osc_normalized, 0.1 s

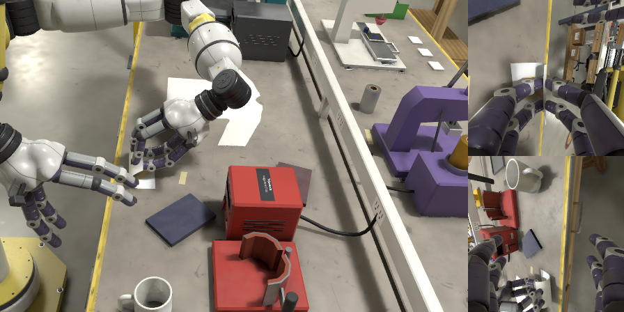R 684 -3 1000, 51 39 -77, -61 -47 -64, 202, tips 29 -117 235, 29 117 235, -29 117 235, -29 -117 235. L 588 269 948, -54 -53 -65, -49 -44 76, 0, tips 30 6 233, 29 -12 236, -29 -12 236, -29 7 233. Camera 1296 -502 1842, -35 68 -64, 83 54 12

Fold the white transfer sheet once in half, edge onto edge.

[0.000, 0.000, 0.000, 0.000, 0.000, 0.000, -1.00, 0.000, 0.000, 0.000, 0.000, 0.000, 0.000, 0.000, 0.000, 0.000, 0.000, 0.000, 0.000, 0.013, 0.014, -0.015, 0.025, -0.029, 0.000, 0.99, 0.000, 0.000, 0.000, 0.000, 0.000, 0.000, 0.000, 0.000, 0.000, 0.000, 0.000, 0.000]
